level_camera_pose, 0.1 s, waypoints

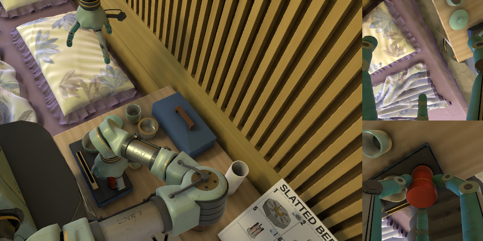R -93 891 388, 0 100 1, -47 1 -88, 37, tips 0 -27 145, 22 13 146, -23 13 146. L -193 718 778, 0 100 0, 57 0 -82, 142, tips 0 82 147, 71 -41 147, -71 -41 147. Camera 1741, 11 82 57, 99 -13 0
R477723347500600501453501412037t500500500i500500500m500500500 L452680444500600500557500418142t500500500i500500500m500500500

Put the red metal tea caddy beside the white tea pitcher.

R477726347500600501452501412022t500522490i472485484m528485483 L452680445500600500557500418142
